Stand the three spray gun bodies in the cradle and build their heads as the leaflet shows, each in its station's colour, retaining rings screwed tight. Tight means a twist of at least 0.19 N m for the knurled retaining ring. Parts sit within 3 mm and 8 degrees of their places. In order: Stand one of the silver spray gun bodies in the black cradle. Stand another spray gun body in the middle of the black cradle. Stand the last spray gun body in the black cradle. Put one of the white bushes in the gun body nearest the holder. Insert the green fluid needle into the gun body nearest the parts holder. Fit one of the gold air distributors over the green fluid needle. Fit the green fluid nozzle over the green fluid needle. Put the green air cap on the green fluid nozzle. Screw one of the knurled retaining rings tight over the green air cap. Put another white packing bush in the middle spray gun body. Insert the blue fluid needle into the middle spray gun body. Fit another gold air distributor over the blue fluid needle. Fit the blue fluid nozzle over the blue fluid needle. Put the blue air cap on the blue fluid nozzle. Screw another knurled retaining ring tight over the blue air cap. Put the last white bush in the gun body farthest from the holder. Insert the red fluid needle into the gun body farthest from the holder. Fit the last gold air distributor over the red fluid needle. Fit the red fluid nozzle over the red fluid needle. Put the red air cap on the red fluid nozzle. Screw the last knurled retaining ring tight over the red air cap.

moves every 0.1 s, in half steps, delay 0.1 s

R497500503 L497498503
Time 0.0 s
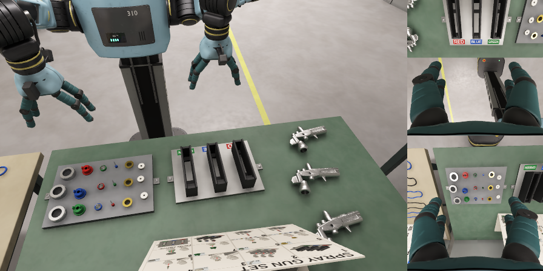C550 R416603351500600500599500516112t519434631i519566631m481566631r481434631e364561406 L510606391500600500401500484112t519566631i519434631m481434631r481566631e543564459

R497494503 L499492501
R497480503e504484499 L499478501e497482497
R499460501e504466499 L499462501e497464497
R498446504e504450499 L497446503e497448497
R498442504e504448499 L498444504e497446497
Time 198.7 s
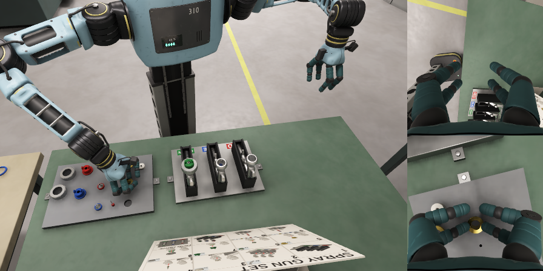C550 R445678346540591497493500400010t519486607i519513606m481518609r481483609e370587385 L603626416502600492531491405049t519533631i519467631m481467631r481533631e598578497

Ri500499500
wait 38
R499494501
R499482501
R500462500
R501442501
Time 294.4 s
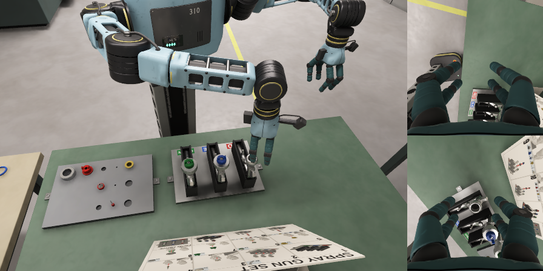C550 R544631348513599497468501405080t519451634i519547634m481547634r481453634e461572365 L603626416502600492531491405049t519533631i519467631m481467631r481533631e598577497

hold
Rt500497499
hold
R490498501t500511500i500489500m500489500r500511500
R476498497
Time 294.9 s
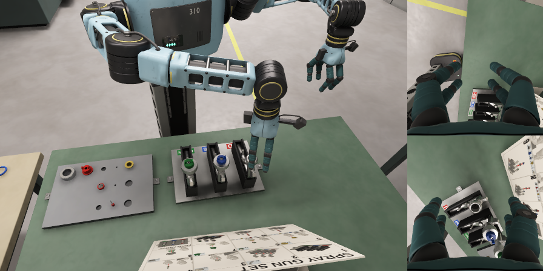C550 R543631348513599497468501405112t519435631i519565631m481565632r481435631e461572365 L603626416502600492531491405049t519533631i519467631m481467631r481533631e598577497

R452498492500498497500t500511499i500490499m500490499r500511499
R422498484499496496500t500510499i500491499m500491499r500510499
R393498480499494493500t500511498i500490499m500490499r500511499
R374498476499492493500t500512491i500489496m500489496r500512494
R364496474499492493500t500515485i500488490m500488490r500513488e360490475
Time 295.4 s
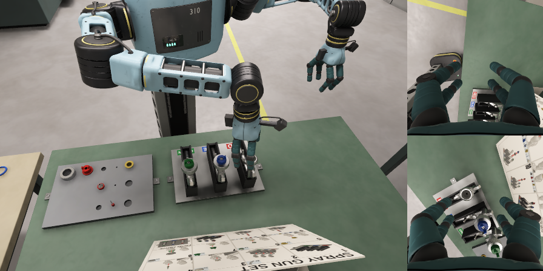C550 R530631345516599496471501404078t519454630i519549631m481549631r481452631e448571359 L603626416502600492531491405049t519533631i519467631m481467631r481533631e598577497

R360496472499490493500t500516484i500483483m500484484r500517483
R360498472497490494500t500512487i500485484m500485484r500514485
R360498472497490494500t500509491i500488487m500488487r500511488
R360500472499492496500t500508496i500491492m500491491r500508493
R360504472500492494500t500510498i500492495m500492495r500508496
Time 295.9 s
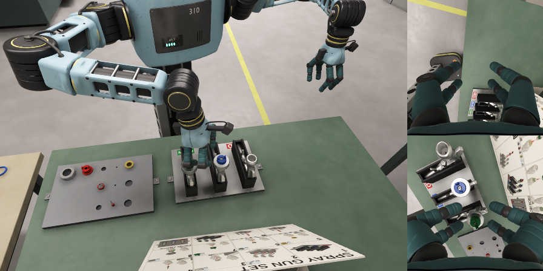C550 R500630339523597495478500403037t519475610i519528612m481528613r481473612e416570357 L603626416502600492531491405049t519533631i519467631m481467631r481533631e598577497

R361514471499492493500t500505500i500491498m500491498r500510499
R363526472499490493500t500505500i500492499m500491499r500506499
R367542474499490493500m500495500r500505500
R373556474500490494500t500503499i500498498m500498498r500503498
R380568476499492493500t500506496i500493495m500493495r500509495
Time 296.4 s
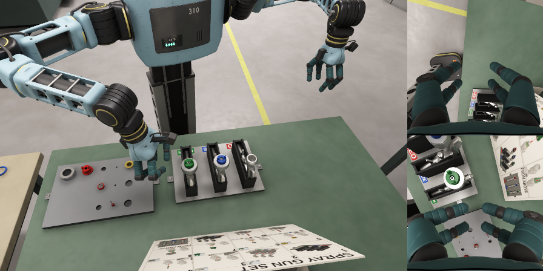C550 R471636333529596496484500401018t519483609i519517609m481517609r481483609e388576367 L603626416502600492531491405049t519533631i519467631m481467631r481533631e598577497

R385576476497492494500t500501500i500499500m500499500r500501500
R388582479497492494500t500499501
R392586481499492493500
R402590483499492493500
R417592485499494496500
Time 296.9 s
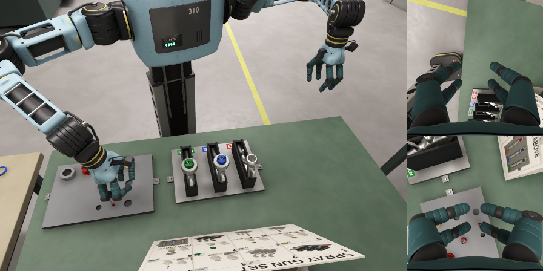C550 R447653328535594497491501400015t519485609i519516608m481516609r481485609e374583379 L603626416502600492531491405049t519533631i519467631m481467631r481533631e598577497

R440584489497496497500
R465566494499498499500
R485540498
R496518501
hold
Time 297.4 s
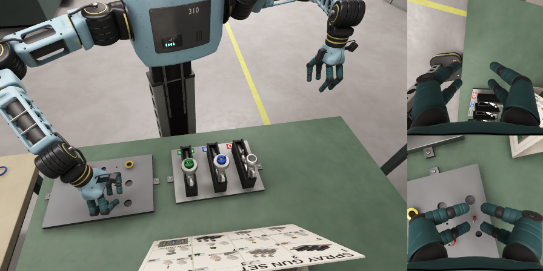C550 R437668326537593498494500400016t519484609i519516609m481516609r481484609e372586382 L603626416502600492531491405049t519533631i519467631m481467631r481533631e598577497

R500500503
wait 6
R501498501
hold
hold
hold
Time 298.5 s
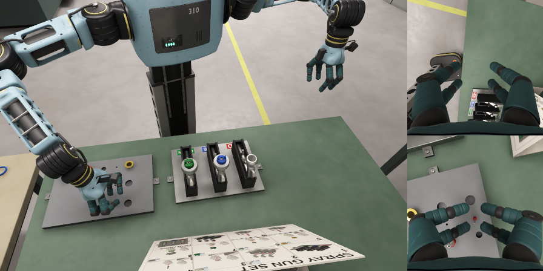C550 R438668326537593498493500400016t519484609i519516609m481516609r481484609e372586381 L603626416502600492531491405049t519533631i519467631m481467631r481533631e598577497

R500506503
R500514503
R499524501e508498488
R499530501
R499526501
R498522504
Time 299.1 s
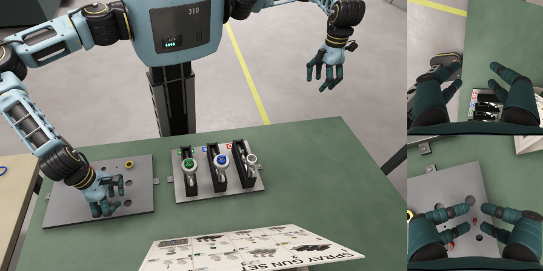C550 R438672326537593498493500400016t519484609i519516609m481516609r481484609e374586380 L603626416502600492531491405049t519533631i519467631m481467631r481533631e598578497

R497512503
hold
R499500501
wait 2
Rt500505500i500495500m500495500r500505500
hold
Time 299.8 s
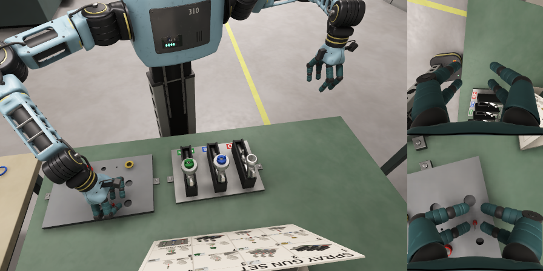C550 R438675326537593498493500400016t519484609i519516609m481516609r481484609e374586379 L603626416502600492531491405049t519533631i519467631m481467631r481533631e598578497

Rt500505500m500495500r500505500
Rt500505500i500495500m500495500r500505500
Rt500505500i500495500m500495500r500505500
Rt500505500m500495500r500505500
Rt500504500i500495500m500497500r500503500
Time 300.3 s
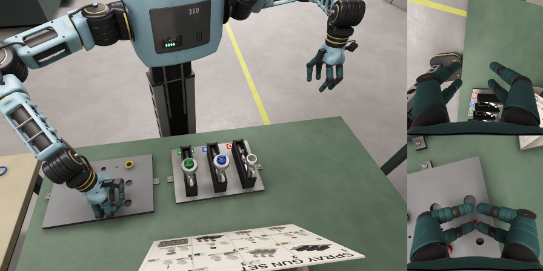C550 R438675326537593498493500400001t519492609i519509609m481509609r481491609e374586379 L603626416502600492531491405049t519533631i519467631m481467631r481533631e598578497

Rt500500499i500499499m500498498r500502498
R499494501t500500499
R499484501i500499498
R501464501
R501440501
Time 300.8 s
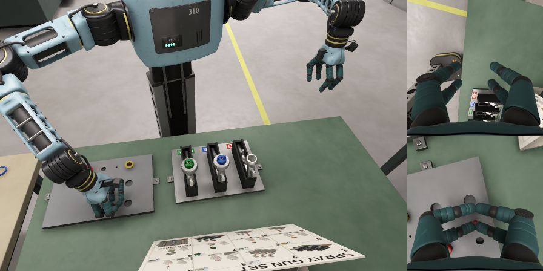C550 R437674326537593498493500400000t519494609i519507609m481508609r481492609e374586380 L603626416502600492531491405049t519533631i519467631m481467631r481533631e598578497

R515420505
R536404511
R563400516
R584404519
R597410521
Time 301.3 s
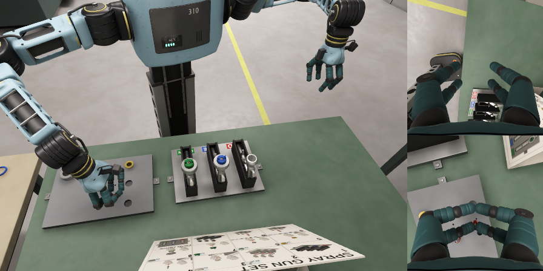C550 R443657327537593497493500400000t519494609i519507608m481508609r481492609e372584382 L603626416502600492531491405049t519533631i519467631m481467631r481533631e598578497

R601412523
R603416526e544474456
R605420527e552470451
R610430528e563468447
R616440528e574470445
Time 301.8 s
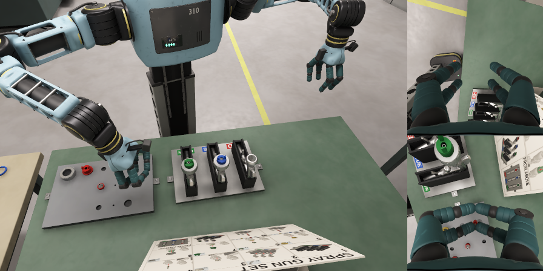C550 R465638332537593497493500400000t519494609i519507608m481508609r481492609e379579374 L603626416502600492531491405049t519533631i519467631m481467631r481533631e598577497

R622454528e582474445
R626468530e592478447
R627480531e603480451
R630490531e607480458
R630496531
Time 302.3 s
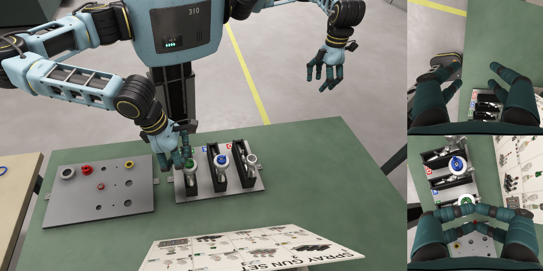C550 R491629338536593498493500400000t519494609i519507608m481508609r481492609e398573362 L603626416502600492531491405049t519533631i519467631m481467631r481533631e598577497

R630500531
R629500530
R629500530
R629500530
R629500530
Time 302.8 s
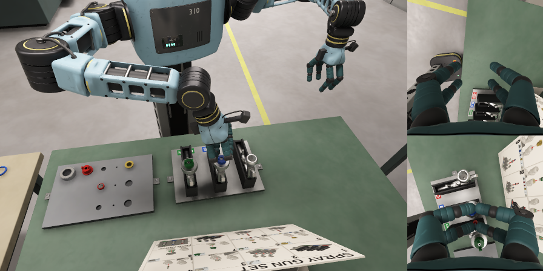C550 R520629344536593498493500400000t519494609i519507608m481508609r481492609e424571356 L603626416502600492531491405049t519533631i519467631m481467631r481533631e598577497

R616514528
R592538522
R561554515
R529554506
R507538502
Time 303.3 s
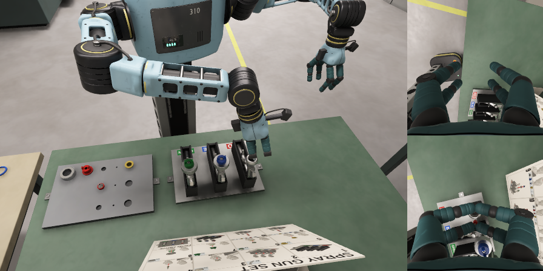C550 R544634350536593498494500400000t519494609i519507608m481508609r481492609e448574359 L603626416502600492531491405049t519533631i519467631m481467631r481533631e598577497

R496520498
hold
hold
hold
hold
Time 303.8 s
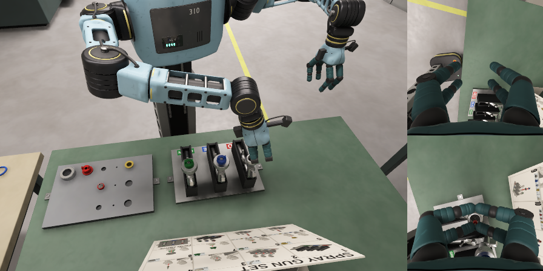C550 R545639350537593498493500400000t519494609i519507608m481508609r481492609e449577359 L603626416502600492531491405049t519533631i519467631m481467631r481533631e598577497

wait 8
R496500501
hold
hold
R496500501
R497510503
R497522503e507504502
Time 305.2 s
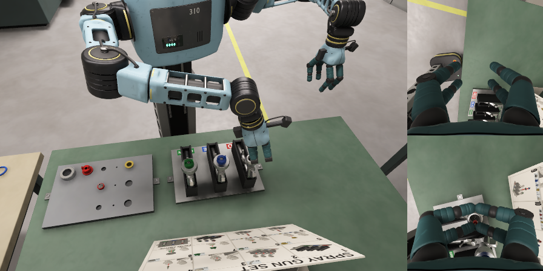C550 R545639349537593497493500400000t519494609i519507608m481508609r481492609e449577359 L603626416502600492531491405049t519533631i519467631m481467631r481533631e598577497

R498532504
R497534503
R497530503
R496524501
hold
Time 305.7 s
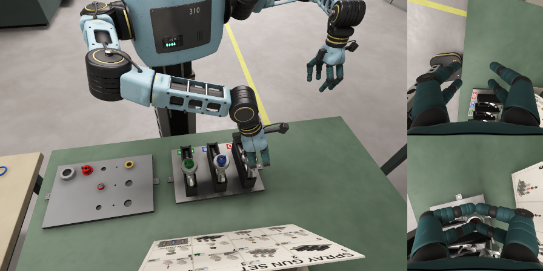C550 R545646350537593498493500400000t519494609i519507608m481508609r481492609e450579359 L603626416502600492531491405049t519533631i519467631m481467631r481533631e598577497

hold
hold
hold
Rt500499499i500501499m500500499r500500499
Rt500493500i500507500m500506500r500494500
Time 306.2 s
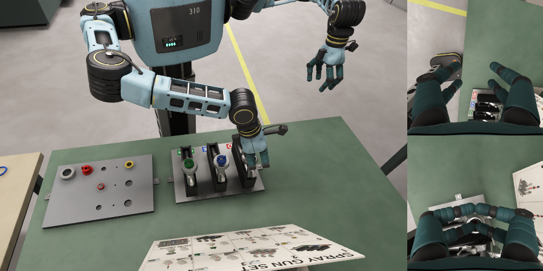C550 R545647350537593497493500400000t519494609i519507608m481508609r481492609e450580359 L603626416502600492531491405049t519533631i519467631m481467631r481533631e598577497

Rt500487501i500513501m500512501r500487501
Rt500485501i500514501m500514501r500486501
hold
Rm500508500r500492500
Rm500503500r500497500
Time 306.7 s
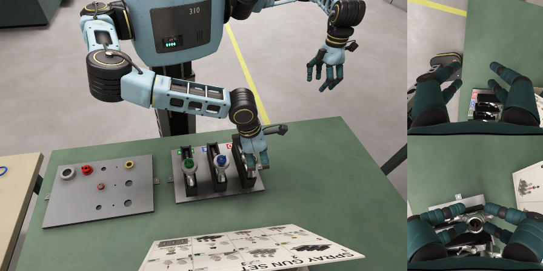C550 R545647350537593497493500400028t519478609i519521609m481522609r481479609e450580359 L603626416502600492531491405049t519533631i519467631m481467631r481533631e598577497

hold
R497494503
R497482503
R490462501
R479440503
R450440507
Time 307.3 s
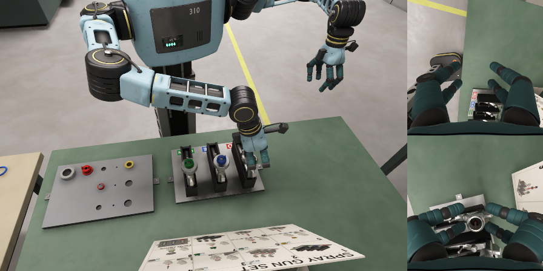C550 R545644350537593497493500400030t519477609i519523609m481524609r481476609e449578359 L603626416502600492531491405049t519533631i519467631m481467631r481533631e598577497

R414458512
R386480516
R370494517501500499500
R367498519
R367500519
